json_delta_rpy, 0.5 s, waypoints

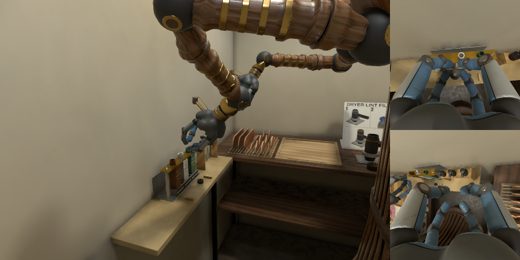R 588 -374 300, 46 42 -79, -58 -53 -62, 42, tips 0 -31 178, 31 0 179, 0 31 179, -31 0 179. L 650 31 211, 72 -6 -70, 43 -75 51, 29, tips 0 23 175, 20 0 174, 4 -26 176, -25 4 176. Base. Camera 201 961 552, 40 -88 -27, -91 -41 -4

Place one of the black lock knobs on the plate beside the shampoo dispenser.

{"right": {"position": {"x": 0.5, "y": 1.3, "z": 0.1}, "rotation": {"roll": -0.1, "pitch": 0.0, "yaw": 0.0}, "thumb": {"thumb_x": 0.0, "thumb_y": 0.6, "thumb_z": -0.1}, "index": {"index_x": 0.2, "index_y": 0.0, "index_z": 0.2}, "middle": {"middle_x": 0.0, "middle_y": 0.6, "middle_z": 0.2}, "ring": {"ring_x": -0.4, "ring_y": 0.0, "ring_z": 0.1}}, "left": {"position": {"x": 65.5, "y": 93.8, "z": -11.3}, "rotation": {"roll": 0.0, "pitch": -0.1, "yaw": 0.2}, "grip": 0.07, "thumb": {"thumb_x": 0.0, "thumb_y": -0.4, "thumb_z": -0.2}, "index": {"index_x": -0.8, "index_y": 0.0, "index_z": -0.4}, "middle": {"middle_x": -4.3, "middle_y": 6.8, "middle_z": -2.8}, "ring": {"ring_x": 7.0, "ring_y": -4.4, "ring_z": -2.7}}}
